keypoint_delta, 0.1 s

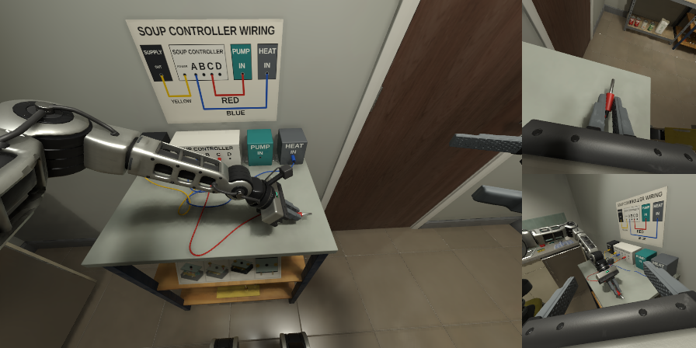R 299 161 183, -89 14 43, 43 -3 90, 110. L 98 427 274, 71 70 7, 10 -1 -99, 12. Base. Camera 1307, 0 70 71, 100 0 0

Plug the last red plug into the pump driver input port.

R500500500 L495477500501496532498497506 B500500500
